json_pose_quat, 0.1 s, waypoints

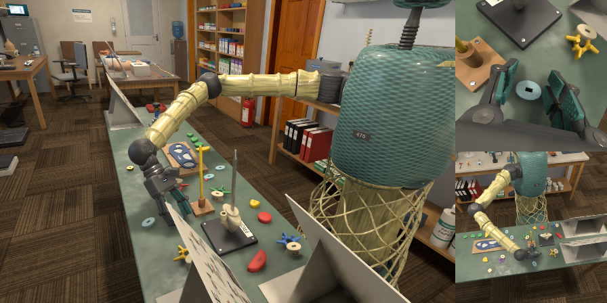R 803 -232 771, -19 62 -76, 96 29 0, 53. Base. Camera 1103 365 1316, -57 -70 -44, -78 62 3
{"arm": {"position": [0.803, -0.232, 0.771], "rotation": [0.275, -0.559, -0.755, -0.205], "gripper": 0.053}, "base": [0.000, 0.000, 0.000]}

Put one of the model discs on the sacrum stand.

{"arm": {"rotation": [0.274, -0.556, -0.758, -0.202], "gripper": 0.036}, "base": [0.000, 0.000, 0.001]}
